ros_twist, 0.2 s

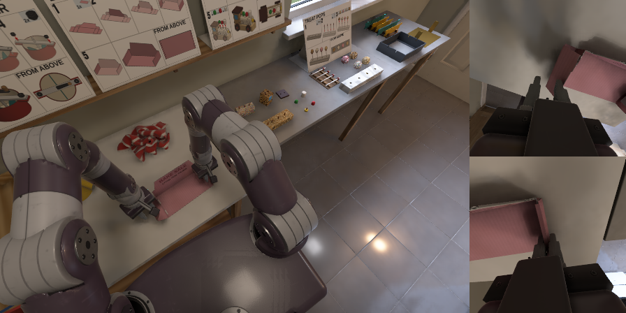R 429 -149 29, 0 0 -100, 16 -99 0, 10. L 385 116 84, 0 0 -100, 32 -95 0, 30. Base. Camera 1 -35 867, 46 -27 -84, -51 -86 0

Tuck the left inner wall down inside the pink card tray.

right_twist: {linear: {x: 0.000, y: 0.000, z: 0.000}, angular: {x: 0.00, y: 0.00, z: 0.00}}
right_gripper: {position: 0.007}
left_twist: {linear: {x: 0.016, y: -0.092, z: -0.018}, angular: {x: 0.00, y: 0.00, z: 0.00}}
left_gripper: {position: 0.046}
cmd_vel: {linear: {x: 0.000, y: 0.000}, angular: {z: 0.00}}
